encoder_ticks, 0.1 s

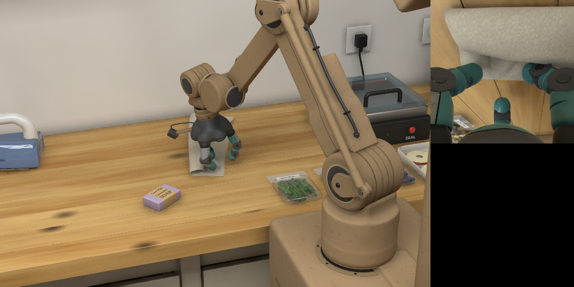R joints 68 38 138 -9 96 64, 197 -496 31, -18 4 -98, -66 -75 9, 50, tips 0 -35 120, 31 18 120, -31 18 120. Torso joints 52. Camera 590 1119 885, -21 -87 -44, -97 25 -4
2820,2475,3623,1951,3138,2773,50,0,-35,120,31,18,120,-31,18,120,52

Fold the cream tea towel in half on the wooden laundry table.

2820,2482,3632,1951,3138,2770,50,0,-35,120,31,18,120,-31,18,120,52
